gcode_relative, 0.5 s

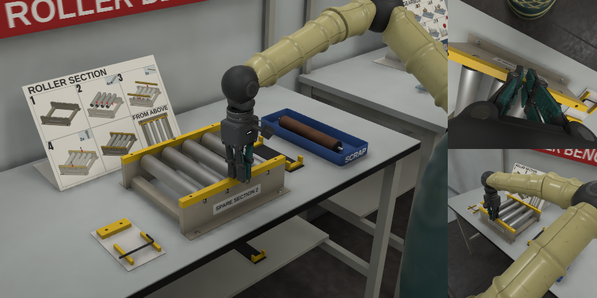R 618 53 117, 0 0 -100, 7 100 0, 8. Camera -59 959 783, 55 -69 -47, -78 -62 -1

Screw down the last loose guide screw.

G91 G1 X7.4 Y9.8 Z-0.1 A0.0 B0.0 C-58.8 S0.4
